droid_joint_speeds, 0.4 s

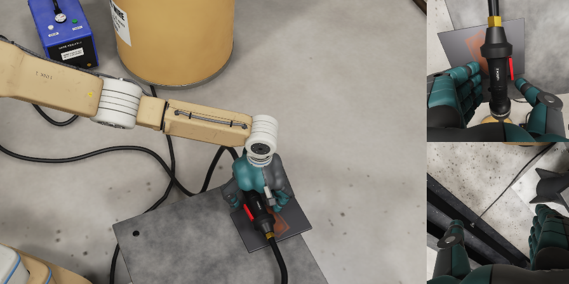R joints 50 13 56 14 -101 -83, 662 -242 696, 0 0 -100, 0 100 0, 156, tips 0 -96 181, 43 93 184, 14 93 184, -14 93 184, -43 93 184. L joints 42 33 39 29 -83 24, 605 492 601, 0 0 -100, -79 -61 0, 78, tips 0 54 180, 43 -50 183, 14 -50 183, -14 -50 183, -43 -50 183. Torso joints 399. Camera 790 -271 1923, -21 54 -81, 93 38 1

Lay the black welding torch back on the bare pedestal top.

[0.00, 0.00, -0.01, 0.00, 0.00, 0.00, 0.00, 0.000, 0.000, 0.000, 0.000, 0.000, 0.000, 0.000, 0.000, 0.000, 0.000, 0.000, 0.000, 0.000, 0.000, 0.000, -0.06, 0.02, 0.05, 0.03, 0.02, -0.10, 0.50, 0.000, 0.000, 0.000, 0.000, 0.000, 0.000, 0.000, 0.000, 0.000, 0.000, 0.000, 0.000, 0.000, 0.000, 0.000, 0.000]
